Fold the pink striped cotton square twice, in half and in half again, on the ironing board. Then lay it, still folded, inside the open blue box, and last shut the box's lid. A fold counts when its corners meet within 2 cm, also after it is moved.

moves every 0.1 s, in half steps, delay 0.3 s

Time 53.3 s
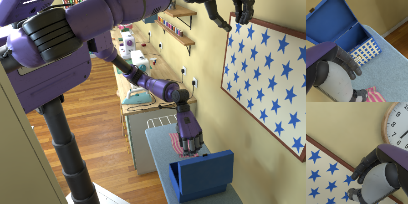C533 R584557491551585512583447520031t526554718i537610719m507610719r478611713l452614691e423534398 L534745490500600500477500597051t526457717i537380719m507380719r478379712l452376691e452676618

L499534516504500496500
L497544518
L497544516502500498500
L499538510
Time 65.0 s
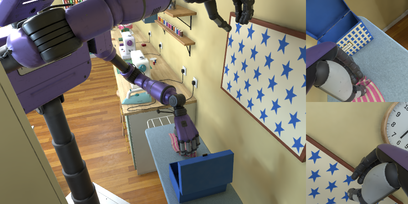C533 R583557491551585512583447520031t526554718i537610719m507610719r478611713l452614691e423534398 L532759501503600502476499597017t526441718i537394720m507401720r478396713l452393691e446675625

L495506510t500495500m500506500r500505500l500505500
L493506511i500506500m500505500r500505500l500505500
L493506511t500495500i500506500r500505500l500505500
L493506513t500495500i500507500r500505500l500505500
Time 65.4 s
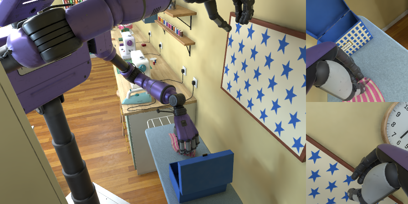C533 R584557491551585512583447520031t526554718i537610719m507610719r478611713l452614691e423534398 L532759502503600502476499597003t526435718i537402720m507409719r478403713l452399691e446674626

L495506512t500494500i500508499r500505500l500505500
L495508510t500493500
Lt500492497i499508497m500502499
Lt502478492i498516495m500506497
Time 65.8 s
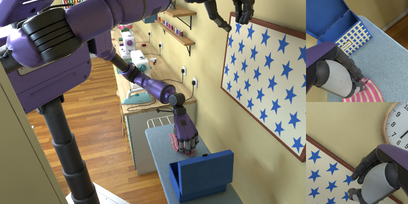C533 R583557491551585512583447520031t526554718i537610719m507610719r478611713l452614691e423534398 L531759503503600502476499597000t527431718i537406721m507412720r478409713l451406691e445674627

Lt503466486i497523491m501509495
Lt504461485i497525491m501510495
hold
hold
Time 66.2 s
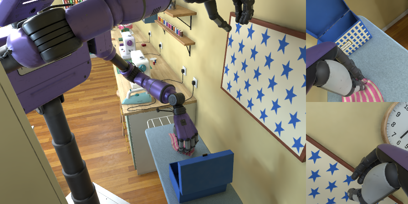C533 R583557490551585512583447520031t526554718i537610719m507610719r478611713l452614691e423534398 L531759504503600502476499597000t526430718i537407721m507412719r478412713l451408691e445674627

hold
hold
hold
hold
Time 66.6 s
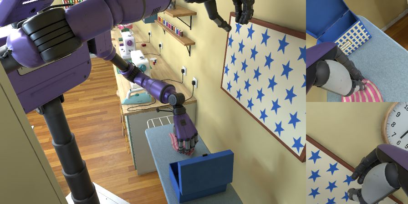C533 R583557491551585512583447520031t526554718i537610719m507610719r478611713l452614691e423534398 L531759504503600502477498597000t526430719i536408721m507412720r478412713l451408691e445674627

L499488510498500500500
L497470514496500502500e513500491
L499454514494500502500
L495456512494500502500
L497472508496500502500
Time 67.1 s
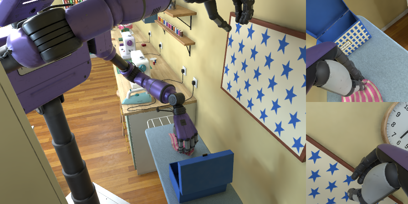C533 R584557490551585512583447520031t526554718i537610719m507610719r478611713l452614691e423534398 L531758505502600502477499597000t526430719i536408721m507412720r478412713l451408691e444673629

hold
hold
hold
hold
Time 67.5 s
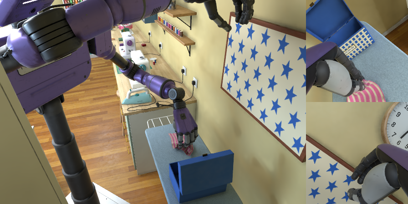C533 R583557491551585512583447520031t526554718i537610719m507610719r478611713l452614691e423534398 L531750506501600497477503597000t526430719i536408721m507413720r478412713l451408691e444670632

hold
L492482523494498498500
L487468545490498497500
L483466564486500497500
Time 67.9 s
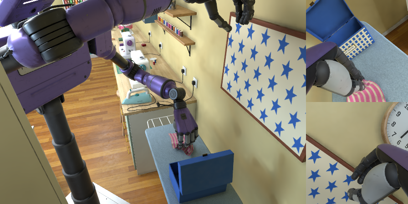C533 R584557491551585512583447520031t526554718i537610719m507610719r478611713l452614691e423534398 L531751506501600498477502597000t526430719i536408721m507413720r478412713l451408691e445670632

L477476570482500497500
L478490574482500497500e454486534
L478508574484500499500e455498517
L481524566488500501500e466510503
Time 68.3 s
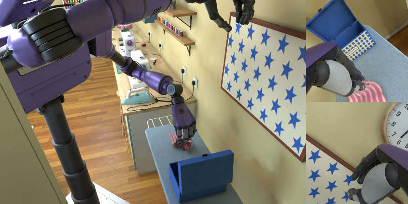C533 R584557491551585512583448520031t526554718i537610719m507610719r478611713l452614691e423534399 L529744515504599489477512597000t526430719i536408721m507413720r478412713l451408691e434663646

L484534553490500501500e479518490
L485536541494502502500
L488530531496502502500
L493516517
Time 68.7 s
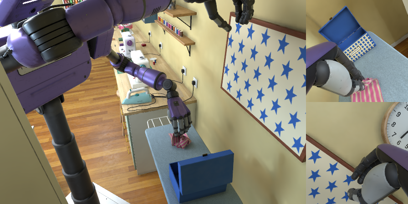C533 R584557491551585512583448520031t526554718i537610719m507610719r478611713l452614691e423534398 L525745530508596475477527594000t526430719i536408721m507413719r478412713l451408691e417662651

L494506504
hold
hold
hold
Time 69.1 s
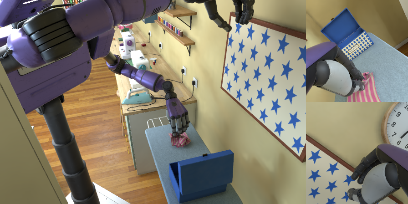C533 R584557491551585512583447520031t526554718i537610719m507610719r478611713l452614691e423534398 L524751535507595470478531593000t526430719i536408721m507413719r478412713l451409691e414664650

hold
hold
L496500500
hold
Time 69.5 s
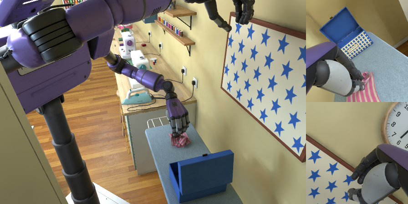C533 R584557491551585512583447520031t526554718i537610719m507610719r478611713l452614691e423534398 L523751535507596472478529593000t526430719i536408721m507413719r478412713l451409691e415663650

hold
L498498500
hold
hold
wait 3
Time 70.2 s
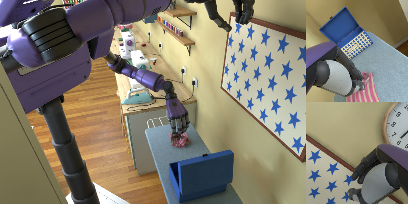C533 R584557491551585512583447520031t526554718i537610719m507610719r478611713l452614691e423534398 L523751535507596472478529593000t526430719i536408721m507413719r478412713l452409691e415664650

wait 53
L494514504502500500500
L492528507506500502500
L493530509506500502500
L497520508504498500500
L494510504
